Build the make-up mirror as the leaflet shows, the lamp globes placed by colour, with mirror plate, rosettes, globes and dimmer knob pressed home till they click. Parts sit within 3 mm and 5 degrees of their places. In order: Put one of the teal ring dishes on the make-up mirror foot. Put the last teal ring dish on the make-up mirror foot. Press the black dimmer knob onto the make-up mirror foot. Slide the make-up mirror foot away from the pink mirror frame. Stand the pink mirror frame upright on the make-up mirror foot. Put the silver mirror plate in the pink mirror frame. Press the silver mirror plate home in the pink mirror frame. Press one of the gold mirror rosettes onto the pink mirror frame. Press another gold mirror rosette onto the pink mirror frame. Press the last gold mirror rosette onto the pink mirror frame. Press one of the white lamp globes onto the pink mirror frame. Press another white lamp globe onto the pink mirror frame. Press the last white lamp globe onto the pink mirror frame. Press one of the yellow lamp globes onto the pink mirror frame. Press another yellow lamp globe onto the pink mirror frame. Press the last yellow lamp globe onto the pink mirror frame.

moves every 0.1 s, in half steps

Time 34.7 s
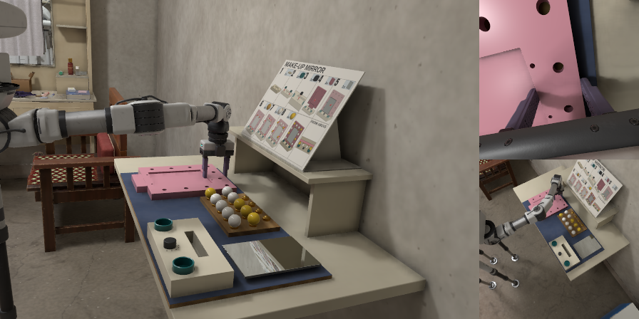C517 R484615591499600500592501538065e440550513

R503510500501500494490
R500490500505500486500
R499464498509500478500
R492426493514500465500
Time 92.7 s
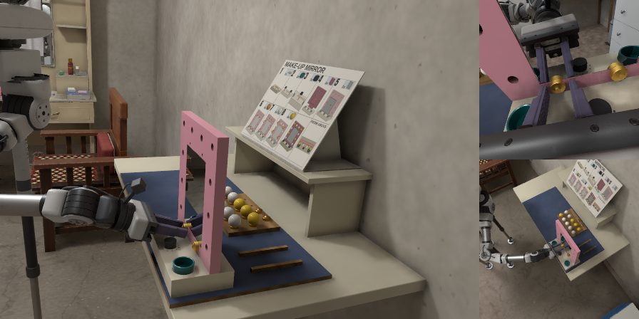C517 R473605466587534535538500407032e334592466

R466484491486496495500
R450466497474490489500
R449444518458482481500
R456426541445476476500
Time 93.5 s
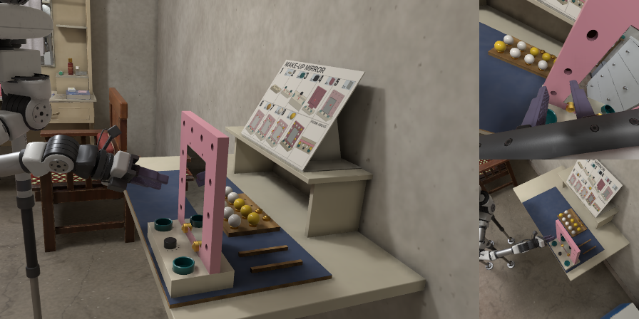C517 R458579481587534535549437440034e320583466

R497416580436476478497
R510434577436476481500
R522452573435476486500
R538474567434476495500
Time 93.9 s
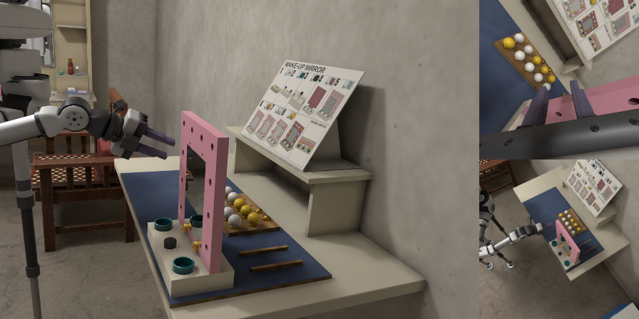C517 R460565497586540533546412486033e325569462

R550496560433476500500
R564518555433476508500
R574538549435476514500
R586556545437476520500
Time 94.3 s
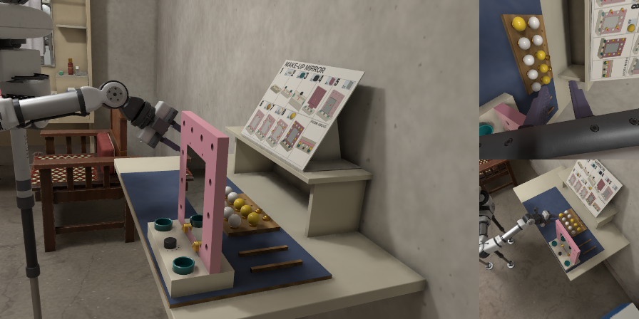C517 R473568509578558524548420537031e345549460

R593572540441476524500
R598580537443476528500
R598580534446474531500
R596578531448472534500
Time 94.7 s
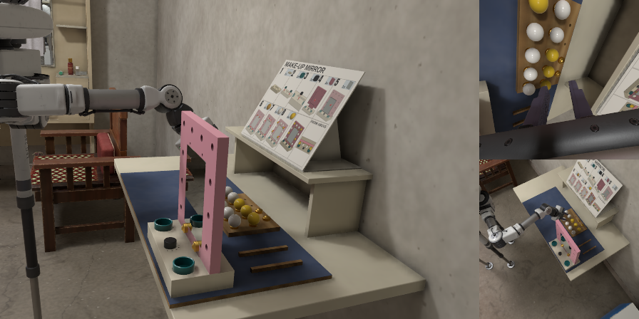C517 R493583517561579508550454574031e378537469

R593578528451468534500
R584576522457468532500
R570572513466470528500
R554560505476476521500
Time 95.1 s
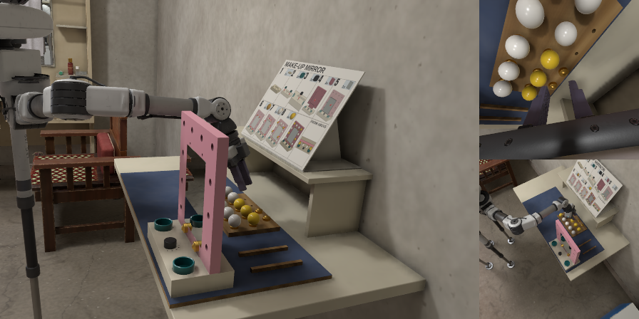C517 R510597522543590494538488592031e406538488

R536544498485486514500
R520528497492494506500
R508512497497498502500
hold
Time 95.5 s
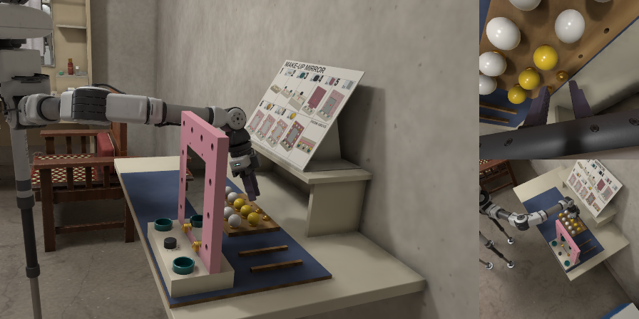C517 R517605522535593489529500596031e412542494

hold
R500502500
hold
hold
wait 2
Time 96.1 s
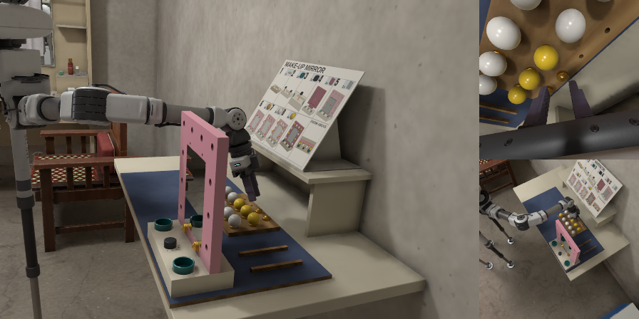C517 R517605522535593489530500596031e412542494

R516522501
R528542501
R524550502
R511538502500500500484
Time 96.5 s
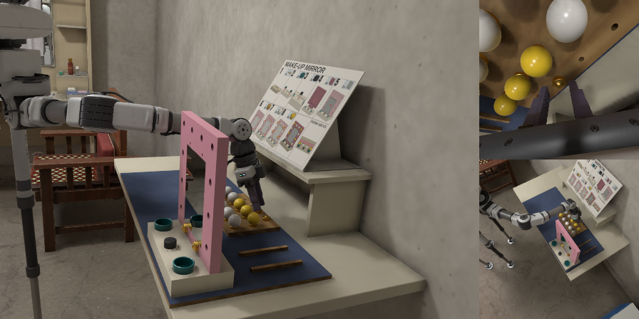C517 R521613522535593489530500596031e416547497

R503520500
hold
hold
hold
hold
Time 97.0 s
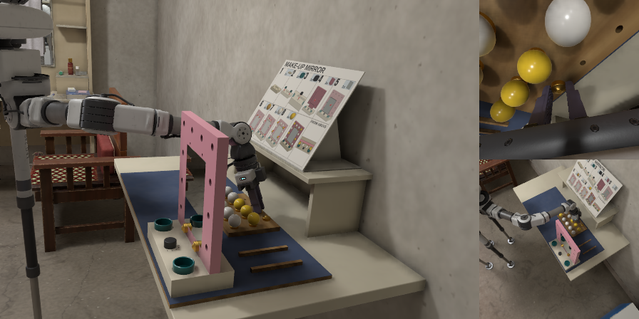C517 R521615522535593489530500596022e416548498

R500496500502500499492
R501482502502500496500
R502464503506502491500
R502454506516506478500
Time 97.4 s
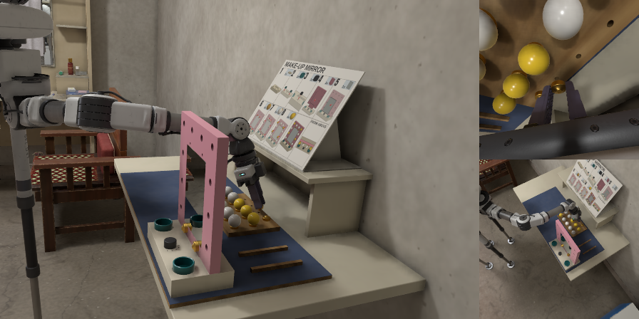C517 R521611522538592491530497595021e415546496

R498450507529508466500
R486452508539508456500
R473454508545508454500
R454458502546510461500
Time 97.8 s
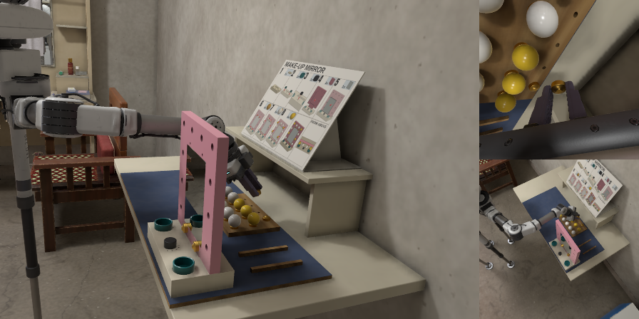C517 R517600524566575511530460587021e400547481

R435460494546514471500
R413460480544520485500
R396460468542526496500e383526441
R389462458539530506500
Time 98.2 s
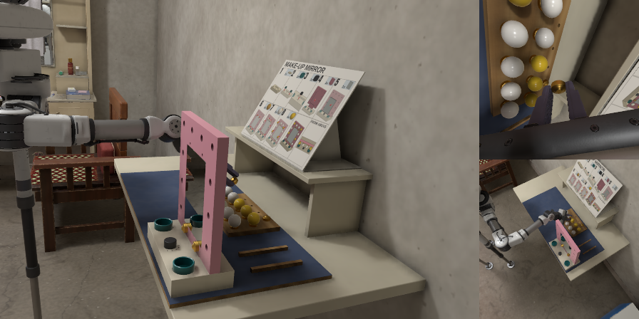C517 R498591519576562521537433565021e377552466

R389464456537530512500
R390466453535532516500
R389466448535532516500
R394462439538536517500
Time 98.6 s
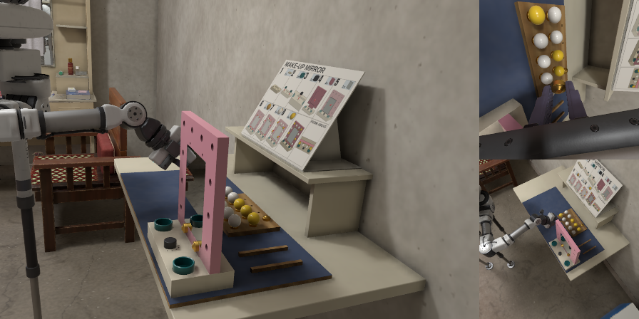C517 R475583509574564519556425535021e352552460

R404458429542538516500
R423456418548540514500
R442454409554542512500
R464456402557542510500
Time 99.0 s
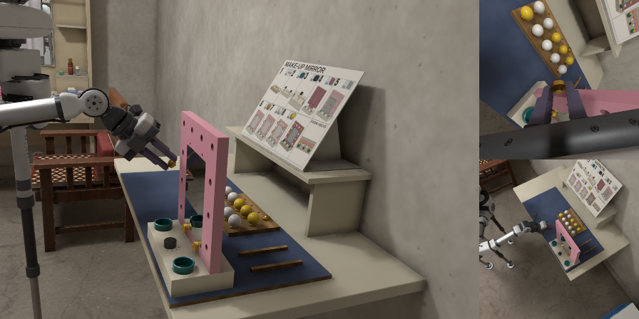C517 R459573492574564520566426488021e331554460

R485458396559540506500
R505460394560538503500
R520460393561536502500
R529460396561534502500
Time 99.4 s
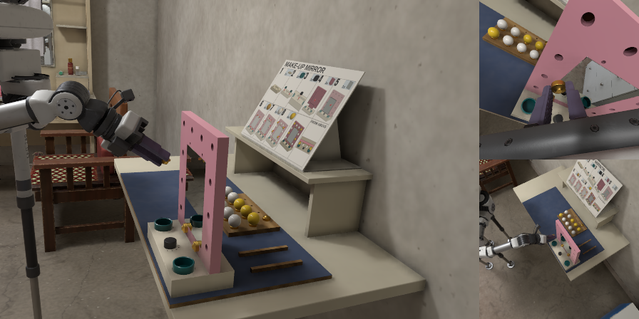C517 R461564469579555526558444441021e328560461

R536462398564530502500
R541462402564528502500
R546464411562526503500
R547468430555522504500
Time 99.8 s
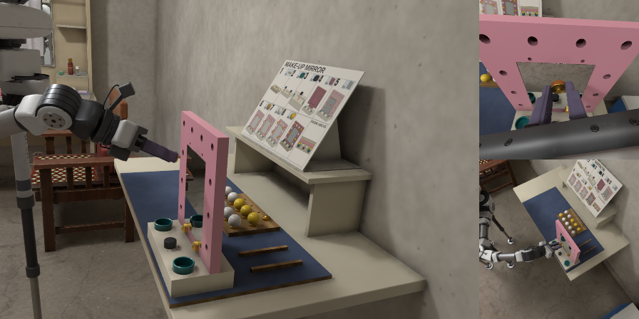C517 R469557449584543533545480413021e339562460

R546476451547518502500
R541486474532512503500
R534494492518508501500
R521496502508504501500
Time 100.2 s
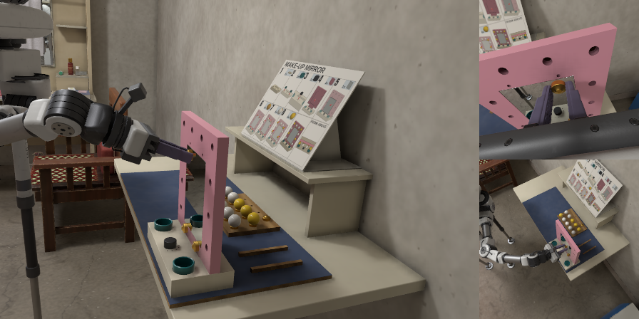C517 R477554445586537535538500407021e349562460

hold
R500500500
hold
hold
R507502502
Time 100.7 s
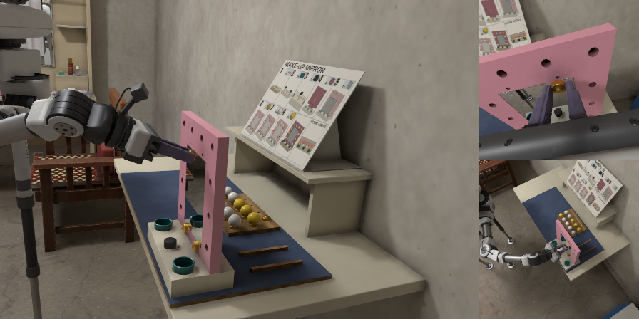C517 R478554445586537535538500407021e349562460

R512504503
R514504505
R511502504
R511500504
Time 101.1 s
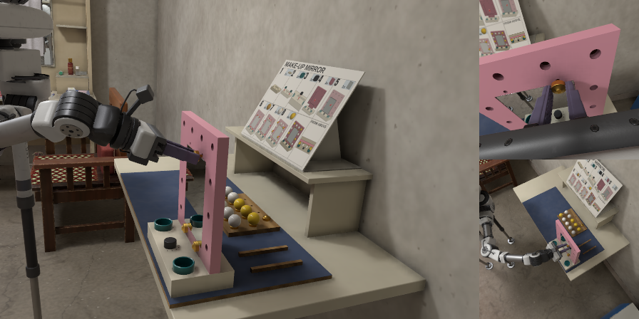C517 R480554445586537535538500407021e351562460

R512500503
R514500505
R511500504
R512500506
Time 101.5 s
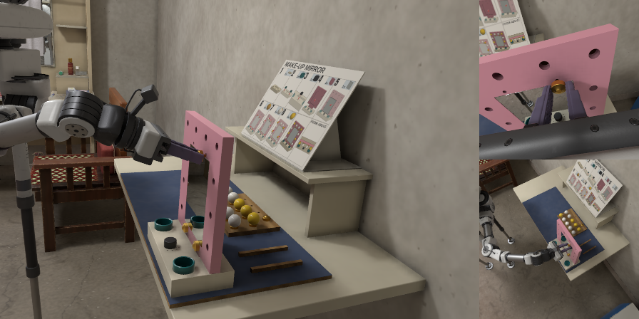C517 R482554446586537535538500407021e353561460

R512500506
hold
hold
R497502500
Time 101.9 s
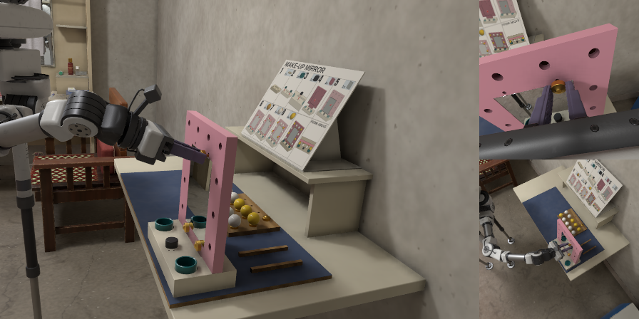C517 R483554446586537535537500407021e354561460

R492500499
R492500496
hold
hold
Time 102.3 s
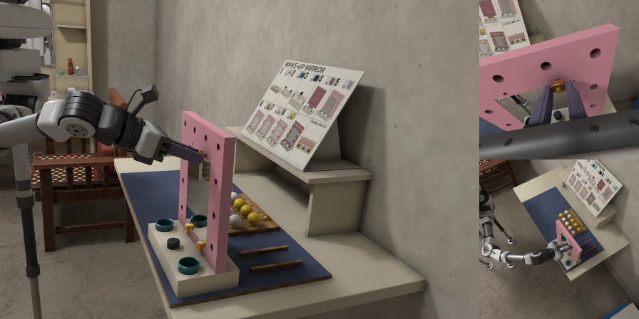C517 R482554446586537535538500407021e353561460

hold
R494500495500498497500
R488500491500494497500
R488500491502494496500
R494500495500494497500
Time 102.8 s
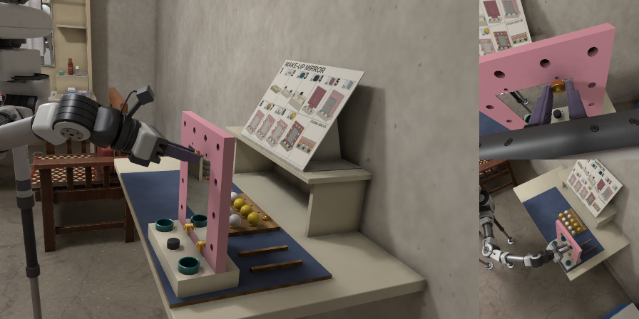C517 R480554445586535538540500409021e353563460

hold
hold
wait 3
R500498500
hold
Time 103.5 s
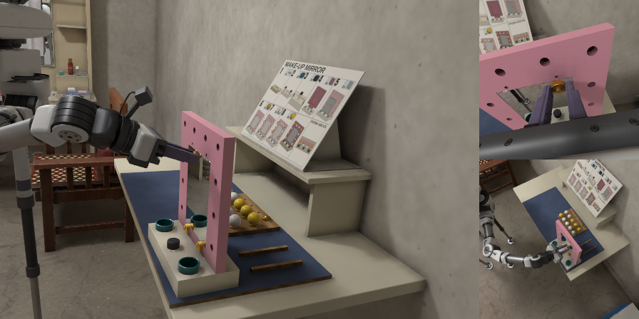C517 R480554444585535539542500409021e354563460

hold
hold
R505500504
R513500508
R514500509
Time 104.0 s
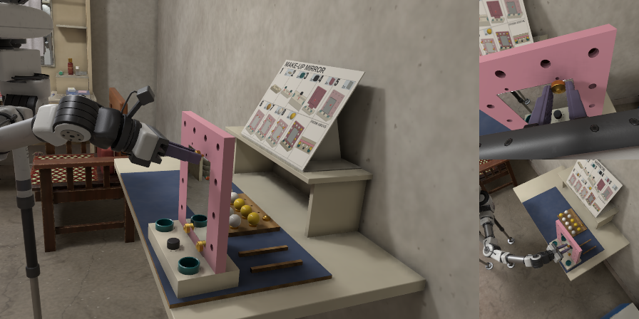C517 R481554445585535539542500409021e355563460

R512500506
R509500506
R512500506
R512500506
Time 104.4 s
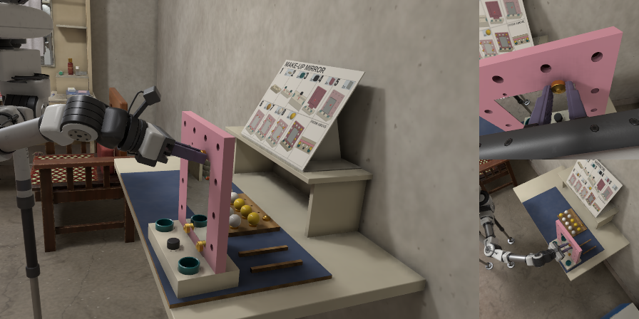C517 R484554446585534539542500409021e356563460

R512500506
R508500504
R507500502
hold
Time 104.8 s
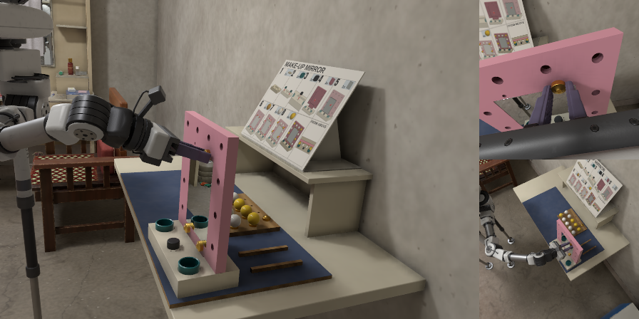C517 R485554447585535539542500409021e358562461

hold
R496502498
R489502496
hold
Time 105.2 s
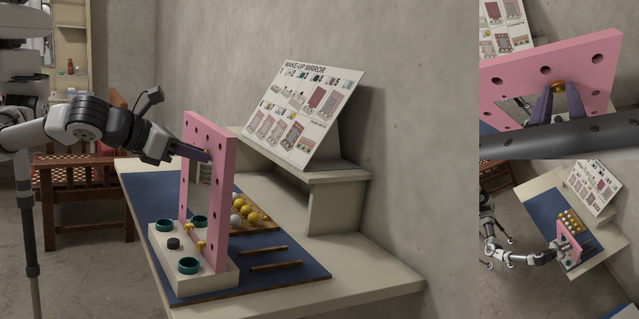C517 R485554447585534539542500409021e357563461

hold
hold
R500502500500500500515
R500502500500500500507
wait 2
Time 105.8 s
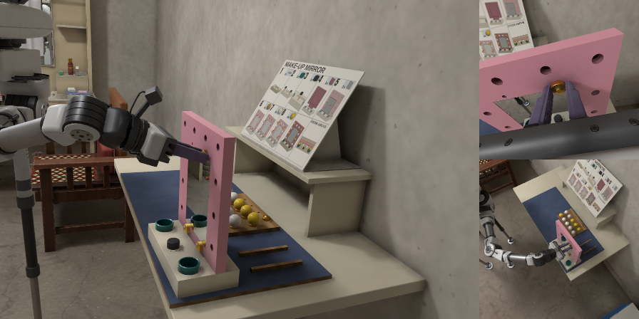C517 R484554446585534539542500409025e357563460

hold
hold
R496498498
R477500492492498499500
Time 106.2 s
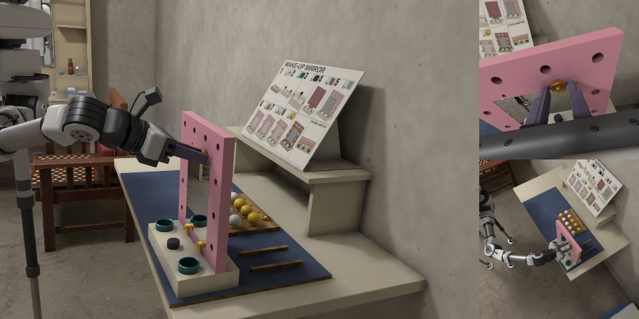C517 R483554446585535539542499409028e356563460

R453504490480494497500
R433512508461490494500
R427518530446484491500e416502495
R429528556437480492500e414502499
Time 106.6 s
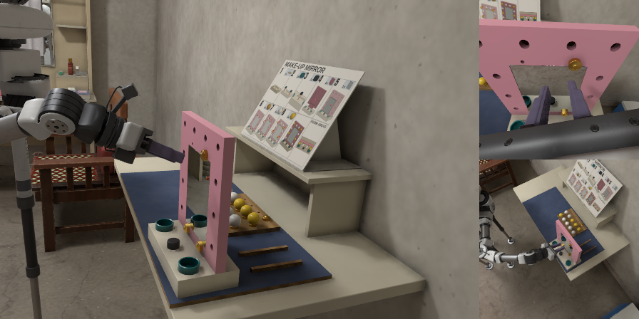C517 R470557450584542534549469418028e343564460

R434534572434478495506e414504505
R439536586434476495500e423502508
R444538592435472496500e432490509
R456538595434470499500
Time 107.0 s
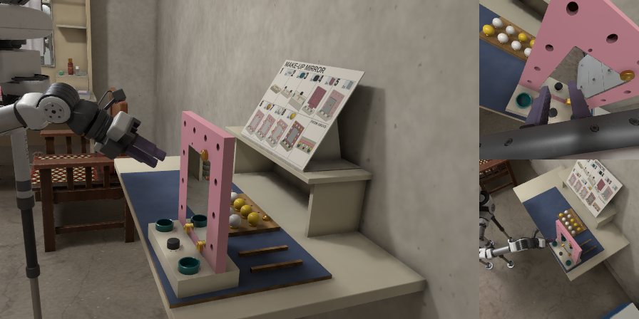C517 R457565468580554525559435452034e327564461

R472540596434470502506
R494542599436468505497
R514544599439468508500
R542544596441470512500
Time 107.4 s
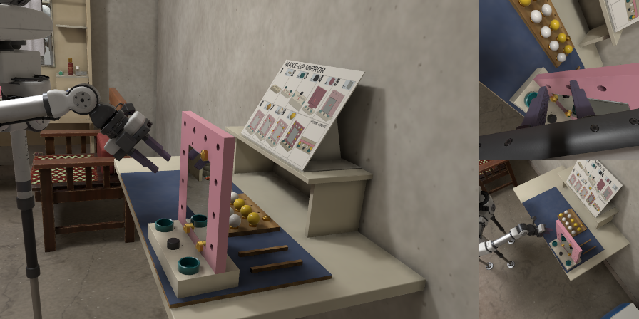C517 R458574489573567514567426500033e326554461

R566542591445470514500
R584542582449472516500
R594544569452472516500
R602544556453470518500
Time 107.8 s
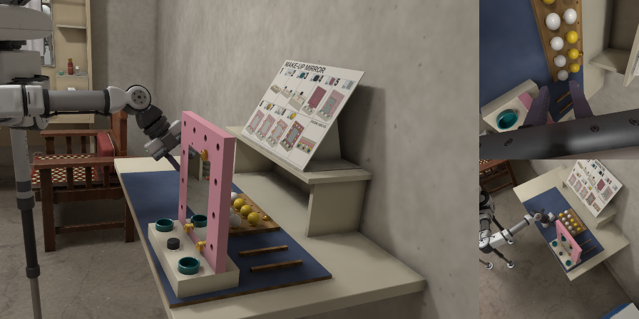C517 R476583505563578501571442540031e354539463

R606544545454468519500
R613542530456464521500
R618540517457462520500
R616542505460460520500
